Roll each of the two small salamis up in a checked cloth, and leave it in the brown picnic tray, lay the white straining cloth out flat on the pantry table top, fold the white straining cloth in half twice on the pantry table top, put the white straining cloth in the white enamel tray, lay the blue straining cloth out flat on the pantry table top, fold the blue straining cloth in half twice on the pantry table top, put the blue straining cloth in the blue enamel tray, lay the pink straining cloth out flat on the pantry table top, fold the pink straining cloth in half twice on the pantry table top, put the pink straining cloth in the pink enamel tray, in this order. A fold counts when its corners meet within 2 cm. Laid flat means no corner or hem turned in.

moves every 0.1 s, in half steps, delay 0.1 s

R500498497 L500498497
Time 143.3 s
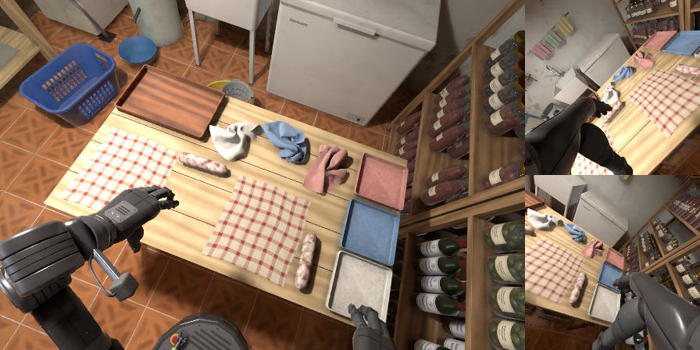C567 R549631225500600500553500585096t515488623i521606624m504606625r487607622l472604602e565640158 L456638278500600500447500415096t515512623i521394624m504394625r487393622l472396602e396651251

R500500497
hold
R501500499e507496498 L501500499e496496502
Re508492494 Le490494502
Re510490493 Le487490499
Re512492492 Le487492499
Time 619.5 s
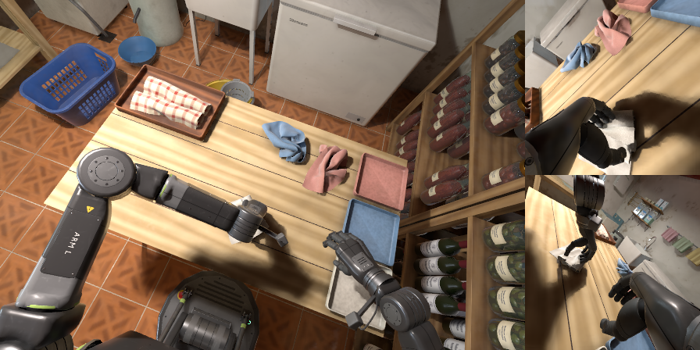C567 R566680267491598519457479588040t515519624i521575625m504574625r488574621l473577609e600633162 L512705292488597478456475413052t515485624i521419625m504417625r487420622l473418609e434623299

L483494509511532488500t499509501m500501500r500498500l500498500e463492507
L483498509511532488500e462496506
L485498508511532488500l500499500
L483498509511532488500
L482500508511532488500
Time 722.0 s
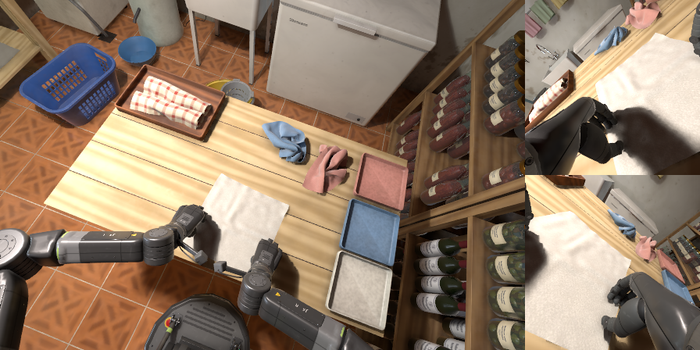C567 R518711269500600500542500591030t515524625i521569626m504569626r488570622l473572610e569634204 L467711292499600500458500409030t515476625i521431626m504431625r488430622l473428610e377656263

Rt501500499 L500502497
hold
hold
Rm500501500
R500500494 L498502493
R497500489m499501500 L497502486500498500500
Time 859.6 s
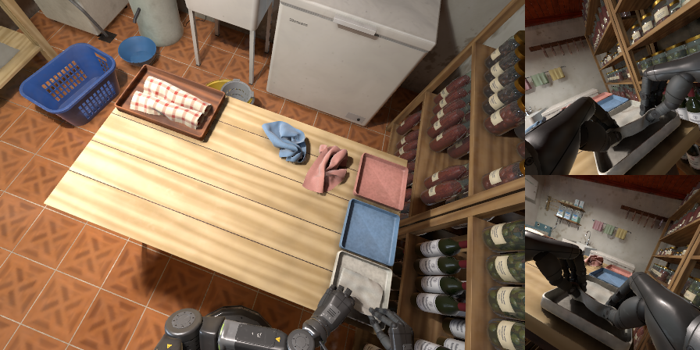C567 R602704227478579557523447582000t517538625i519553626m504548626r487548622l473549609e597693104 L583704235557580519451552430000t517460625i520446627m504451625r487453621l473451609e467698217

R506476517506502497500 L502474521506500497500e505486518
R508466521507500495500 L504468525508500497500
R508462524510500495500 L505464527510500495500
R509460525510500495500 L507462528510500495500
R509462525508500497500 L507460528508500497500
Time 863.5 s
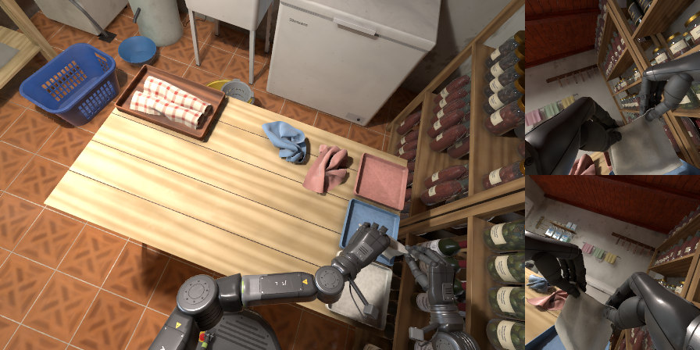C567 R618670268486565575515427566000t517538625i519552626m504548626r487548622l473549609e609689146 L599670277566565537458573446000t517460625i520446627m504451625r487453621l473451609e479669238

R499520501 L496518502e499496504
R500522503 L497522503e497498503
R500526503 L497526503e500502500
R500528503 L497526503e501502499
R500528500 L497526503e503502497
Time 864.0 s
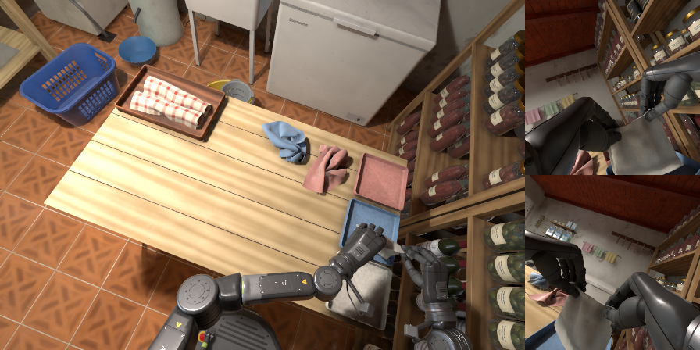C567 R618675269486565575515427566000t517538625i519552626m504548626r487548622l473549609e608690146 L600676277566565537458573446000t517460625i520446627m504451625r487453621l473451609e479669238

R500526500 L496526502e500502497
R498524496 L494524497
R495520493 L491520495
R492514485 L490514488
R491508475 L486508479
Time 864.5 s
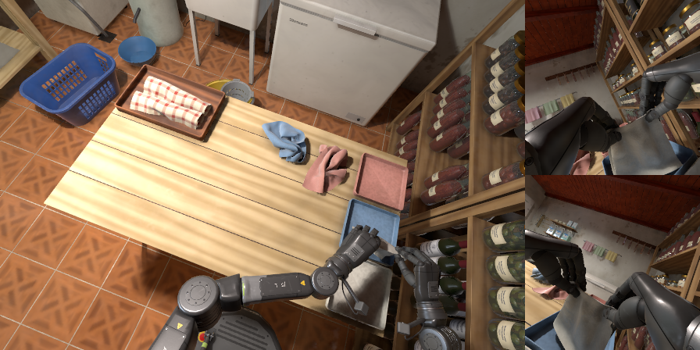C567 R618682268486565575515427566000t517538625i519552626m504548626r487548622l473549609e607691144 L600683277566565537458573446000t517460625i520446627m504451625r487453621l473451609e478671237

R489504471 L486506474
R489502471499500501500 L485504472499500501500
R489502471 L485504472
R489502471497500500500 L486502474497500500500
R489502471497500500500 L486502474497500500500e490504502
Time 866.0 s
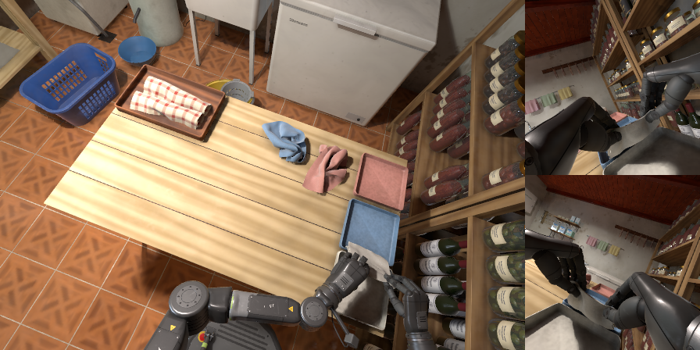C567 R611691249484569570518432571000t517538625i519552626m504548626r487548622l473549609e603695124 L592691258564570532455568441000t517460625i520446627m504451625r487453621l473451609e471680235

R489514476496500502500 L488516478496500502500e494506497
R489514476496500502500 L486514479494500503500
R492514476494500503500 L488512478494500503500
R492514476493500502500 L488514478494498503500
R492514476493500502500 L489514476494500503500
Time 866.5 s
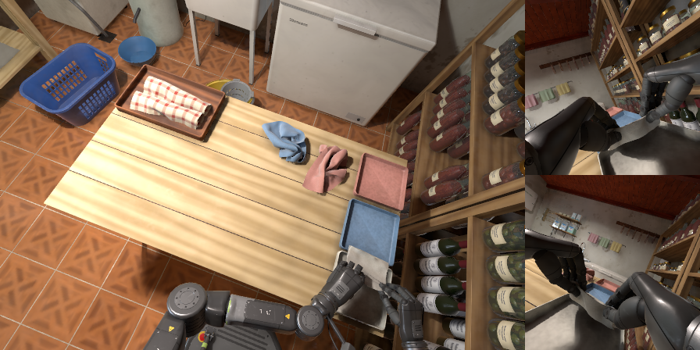C567 R608695243482572568519435574000t517538625i519552626m504548626r487548622l473549609e602695118 L590695252562573529454564439000t517460625i520446627m504451625r487453621l473451609e470682233

R491512475493502502500 L488514478494500503500
R491512475494500503500 L488514478494500503500
R491514475494500503500 L486514476492500503500
R492514476493500502500 L486512476492500503500
R489514476492500503500e491502481 L488512478494500503500e497504497
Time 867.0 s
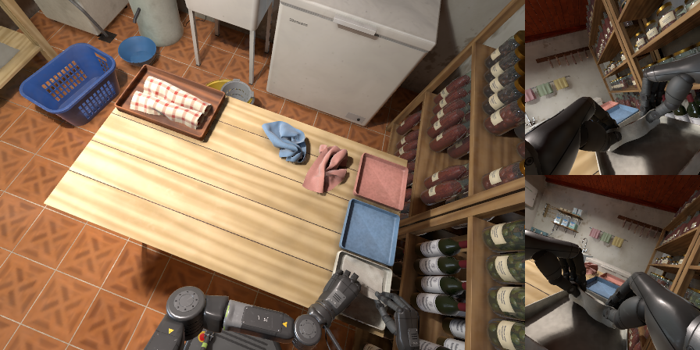C567 R606700237481575564521440577000t517538625i519552626m504548626r487548622l473549609e600694112 L588700246560576525453559435000t517460625i520446627m504451625r487453621l473451609e468685231

R491512478492500503500 L488512478494500503500e499504499
R492510482 L489508482494500503500e499504499
R495504487497500500500 L492504488496500502500e500504497
hold
R499500499
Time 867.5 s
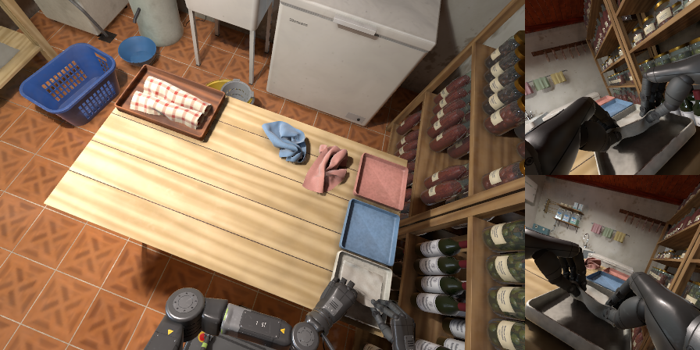C567 R604703232479577560522444580000t517538625i519552626m504548626r487548622l473549609e598695108 L585703241558578522451555432000t517460625i520446627m504451625r487453621l473451609e468687230

L497498500
R500498500
hold
R499500499499500501500 L497500500
R498502496496500502500 L497504497497500500500
R498506493496500502500 L496508496496500502500
R500506492496500502500 L495508493494500503500
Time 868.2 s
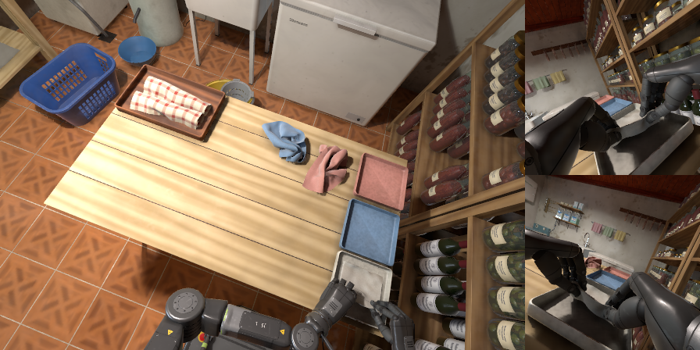C567 R604703231478578559522446581000t517538625i519552626m504548626r487548622l473549609e598694108 L585703240558579521451555432000t517460625i520446627m504451625r487453621l473451609e467687230

R500506494 L496506496
L497502497
hold
R500498500
hold
hold
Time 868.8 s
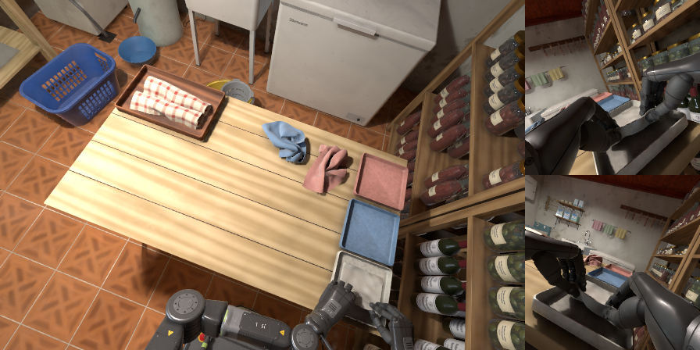C567 R603705230477579557523447582000t517538625i519552626m504548626r487548622l473549609e598694107 L585705239557580519451552430000t517460625i520446627m504451625r487453621l473451609e467688230

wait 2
Rt500524490
Rt500517493i501489496m500498498r500504500l499504501 Lt500483493i500513495m500501498r500495501l499496500
Rt498503497i502504500m500509499r500507499l499511501 Lt498498497i501498499m500492499r500489501l499491501
Rt498493499i501507499m500513500r500518502l499513500 Lt498509499i501488500m500487500r500487500l499486500
Rt497492500i500512500m501514500r500514500l500513500 Lt497512500i500490499m500486501r500486500
Rt498491501i500516499m500511500 Lt498513501i500491499m500490501l500494499
Rt499496501i500508500m500505500 Lt499505500i500498499m500496500l501495500
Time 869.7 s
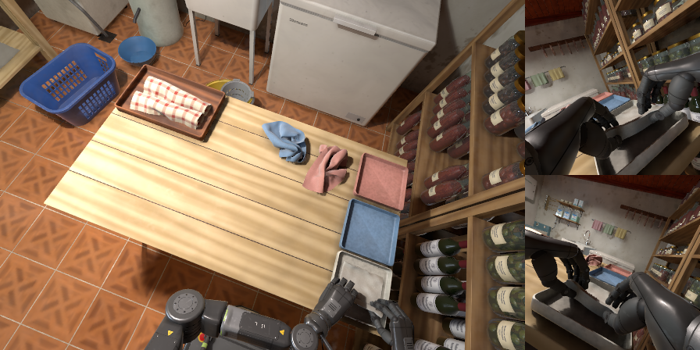C567 R604705230478579557523447582010t516533624i521557626m504560625r487562623l472562609e598694107 L585705239557580519451552430012t516466624i521437626m504439625r487440622l472439609e467687230

Rt500499500 Lt500501500
Ri500497500 Li500501500
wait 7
R497496500 L496498499
R496496499
hold
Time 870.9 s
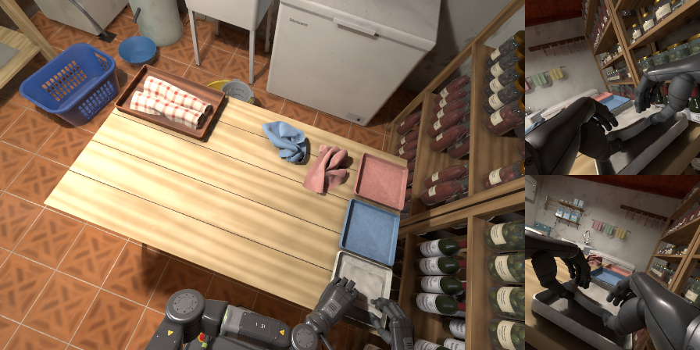C567 R604705230477579557523447582020t515529624i521564626m504565625r487565622l472566610e598694107 L585705239557580519451552430021t515471624i521436625m504435625r487435622l473434609e467687230

R497498500
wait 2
R496496496496500502500 L496496496497500500500
R494494489493500502500 L491494489493500502500
R491492483492500503500 L487492485492500503500
R489492479490500505500 L485490484490500505500
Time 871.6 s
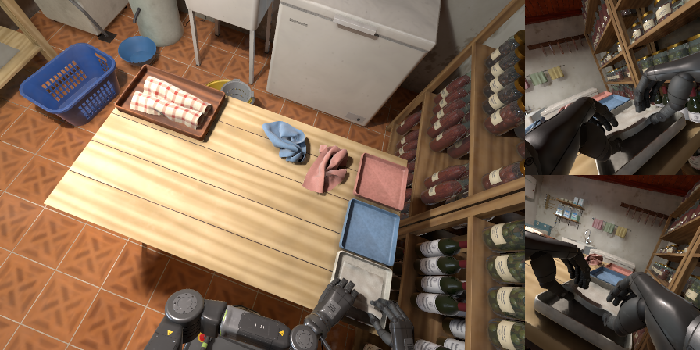C567 R603704229477580555523449583020t515529624i521564626m504565625r487565622l472566610e598694106 L584705237557581518450550429021t515471624i521436625m504435625r487435622l473434609e467688230

R492488479490500505500 L487488482490500505500
R494484480490500505500 L488484483490500505500
R494480483 L489480485e505490507
R494476486 L491476489e503488508
R495474487 L490476491
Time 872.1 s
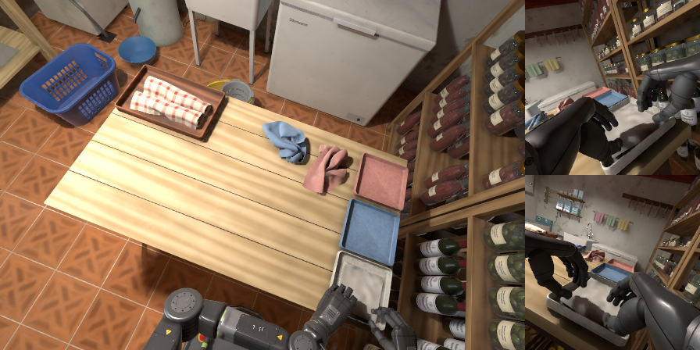C567 R601701223474583549525456586020t515529624i521564626m504565625r487565622l472566610e600691103 L581701233554584511449543426021t515471624i521436625m504435625r487435622l473434609e467687231

R497474489 L491476492
R497474492 L493474493
R498472493501500499500 L494472495
R498474493 L493472496503500500500
R498472493503500497500 L493472496504500498500
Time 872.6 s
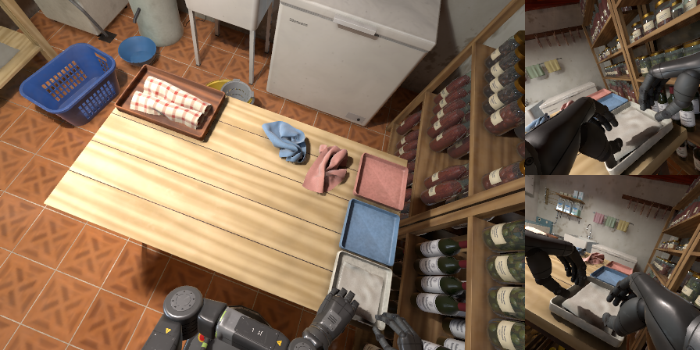C567 R601695220474583550525456586020t515529624i521564626m504565625r487565622l472566610e601689101 L579695231554584511449543426021t515471624i521436625m504435625r487435622l473434609e467685232

R498472493 L493472496
R500472494503500500500 L494472497501500499500
R498478496503500500500 L496478499501500499500
R499486499 L497486497501500499500
R497492500 L497492500
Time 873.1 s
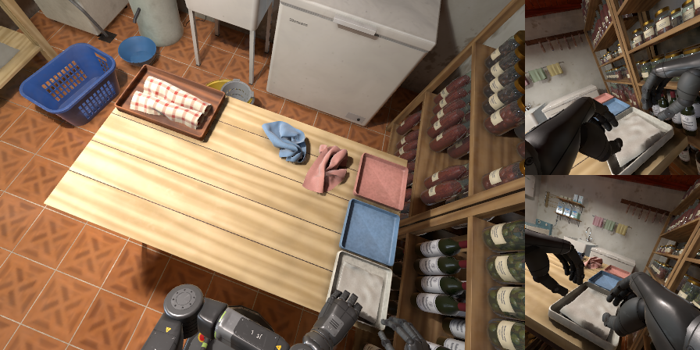C567 R601689219475582552525454585020t515529624i521564626m504565625r487565622l472566610e602687100 L578689230555583513449545427021t515471624i521436625m504435625r487435622l473434609e468684233

Le503494506
hold
R499498501
hold
R493494507t500495500i500506500m500505500r500506500l500506500 L489496506501500501500t500506500i500494500m500494500r500494500l500493500
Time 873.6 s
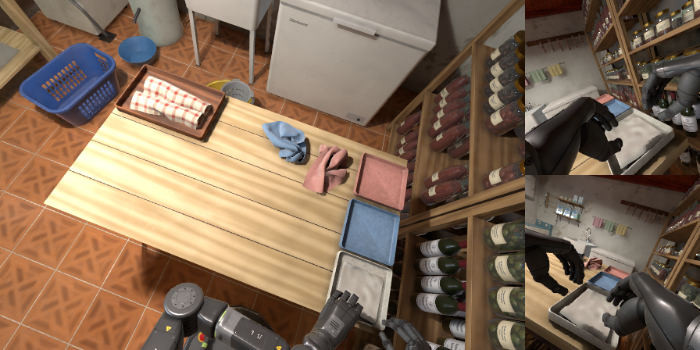C567 R601688218475582552525454585020t515529624i521564626m504565625r487565622l472566610e602687100 L578688230555583514449546427021t515471624i521436625m504435625r487435622l473434609e468683234

R482490519500500497500t500490500i500510500m500510500r500510500l500510500 L472490518503498503500t500510500i500490500m500490500r500490500l500489500
R472484534498500493500 L453482536503498506500
R464480545497502492500l500505499 L438474546505496507500t500505500e453476530
R458476551498502490500 L429472554507496510500e445468533
R457476553498502490500 L427472555507496510500e439468531
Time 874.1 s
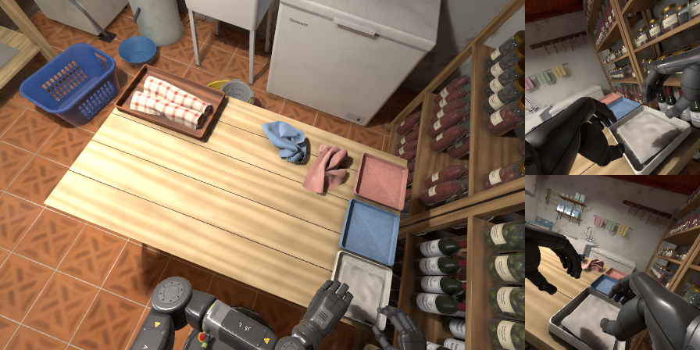C567 R596685226479584551523454586039t515520624i521574626m504574625r487574622l472576609e604690108 L568684237551584518449546427040t515480624i521426625m504425625r487425622l473423609e461680238

R458476551498502490500l500501500 L426472554507496510500e437470527
R458476551497502492500 L426472551506496508500e437468524
R457476550497502492500 L426472551506496508500
R455476551498502490500 L426472554507496510500
R455480551498500490500 L426474554506496511500
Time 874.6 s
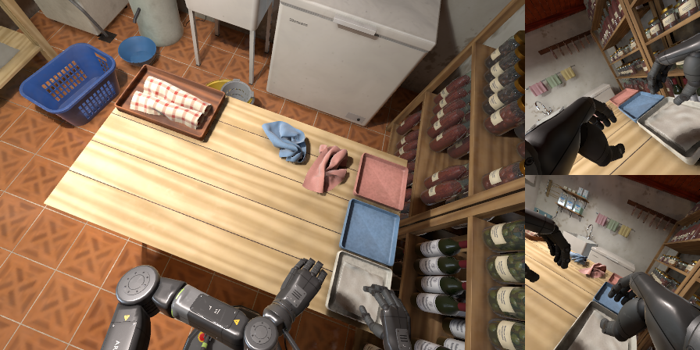C567 R585679239487586549521454586040t515519624i521574626m504575625r487575622l472577609e605694130 L549678251543587525448546428040t515481624i521426625m504425625r487425622l473423609e444672244

R454482553497502492500 L427476555505496510500
R451486556497502492500 L427480555503496508500e425460504
R449488559497502492500 L424484558500496508500
R447492557497502492500 L423488557500496508500
R446492559495504493500 L426488557500496508500
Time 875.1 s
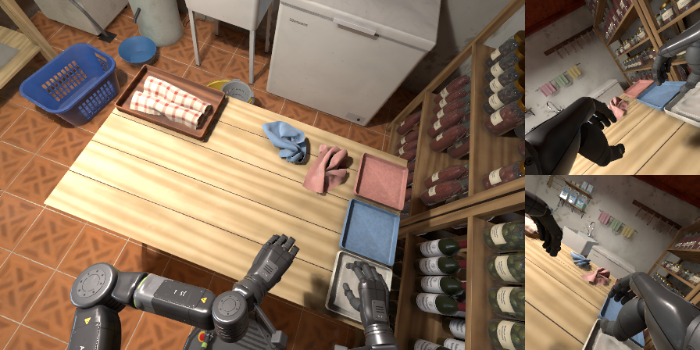C567 R574676253494588547519455587040t515519624i521574626m504575625r487575622l472577609e599695153 L530673266535589528446544428040t515481624i521426625m504425625r487425622l473423609e426663246

R444492557495504493500 L427488555500496508500
R446492559497502492500 L426488557500496508500
R446494559497502492500 L426490557500496508500e437464480
R447494557497502492500 L426488557500496508500
R447492557495504493500e463474567 L429488557500496508500
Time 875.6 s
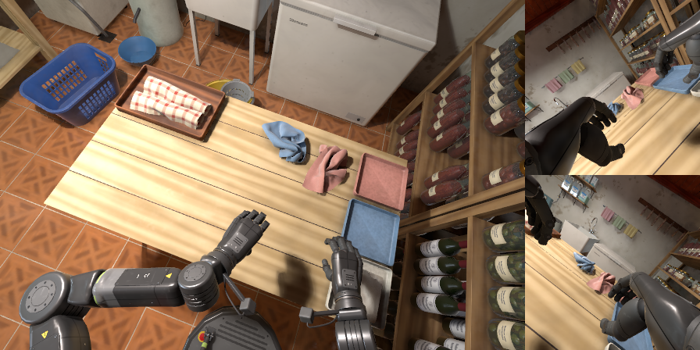C567 R560675269502590543518457589040t515519624i521574626m504575625r487575622l472577609e589693173 L511671281527592530446540426040t515481624i521426625m504425625r487425622l473423609e409655242

R447492557495504493500e481458567 L429488557500496508500
R455492548497502494500e498450555 L440488548502498507500
R467494535498502496500e507454539 L455488534502498504500
R484496518500500497500e508470524 L475494515500498503500
R495496506e506486511 L490496505
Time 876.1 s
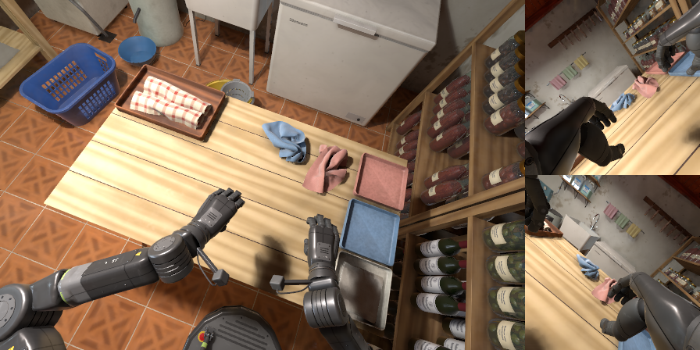C567 R549674282508591540518460590040t515519624i521574626m504575625r487575622l472577609e584683188 L495669293522593531445537425040t515481624i521426625m504425625r487425622l473423609e398649237

hold
hold
hold
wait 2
R503498494 L504498496
R505498494 L505498494
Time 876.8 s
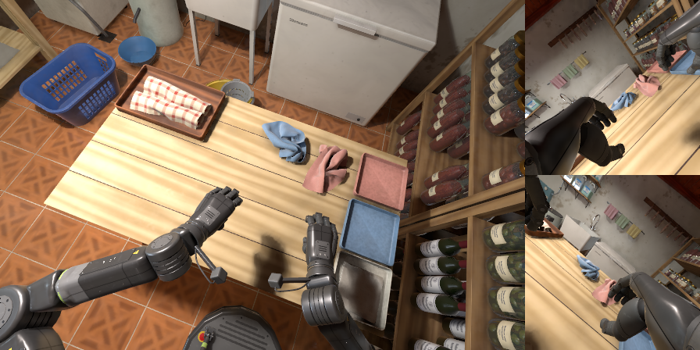C567 R548674282508591540517459590040t515519624i521574626m504575625r487575622l472577609e585681189 L494669294521593531446537425040t515481624i521426625m504425625r487425622l473423609e397648236

hold
hold
hold
B502500500
B511501500
B524503500
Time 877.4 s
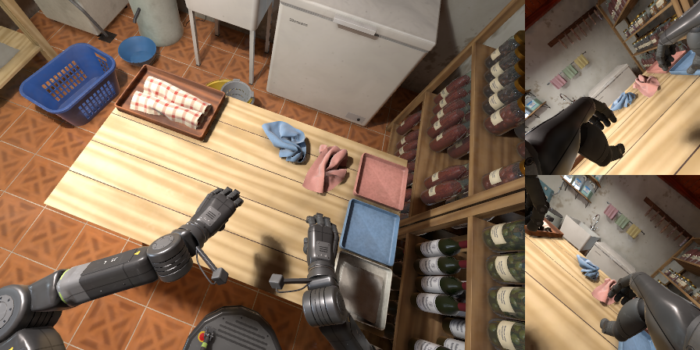C567 R549674282508591540517459590040t515519624i521574626m504575625r487575622l472577609e586681189 L495669294521593531446537425040t515481624i521426625m504425625r487425622l473423609e398649237

B538505500
B547506500
B552507500
B550507500
B545506500
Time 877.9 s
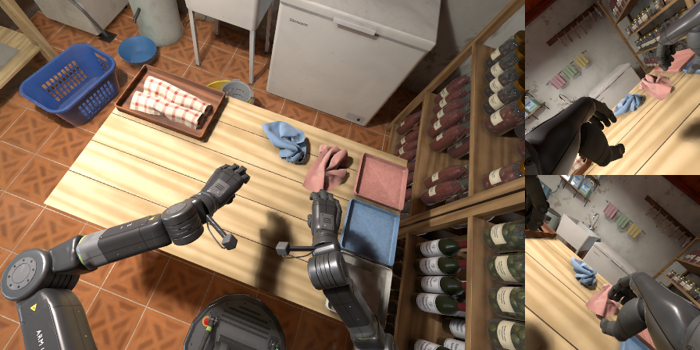C567 R554674302508591540517460590040t515519624i521574626m504575625r487575622l472577609e590681209 L500669314521593530446537425040t515481624i521426625m504425625r487425622l473423609e402649256

B535505500
B522503499
hold
hold
L500494492
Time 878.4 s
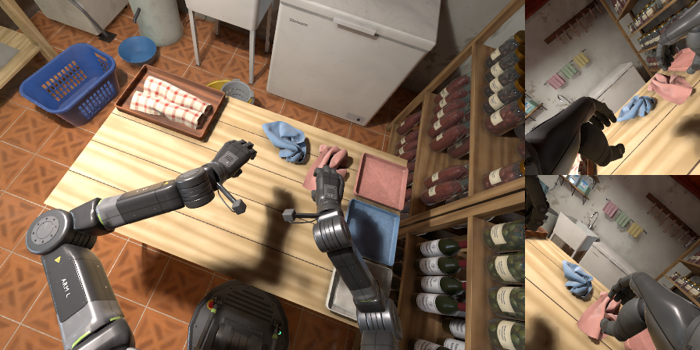C567 R558674317508591540518460590040t515519624i521574626m504575625r487575622l472577609e594681224 L504669329521593530445537425040t515481624i521426625m504425625r487425622l473423609e406648272

hold
hold
hold
hold
hold
